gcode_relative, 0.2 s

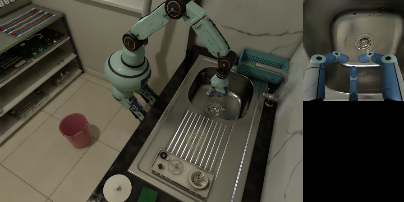R 513 -45 850, -1 0 -100, 51 86 -1, 28, tips 0 -22 133, 19 11 132, -19 11 132. Base. Camera 558 -891 1714, -31 56 -77, 88 47 -1

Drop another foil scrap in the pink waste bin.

G91 G1 X21.4 Y15.0 Z-40.0 A0.1 B0.0 C3.7 S28.3
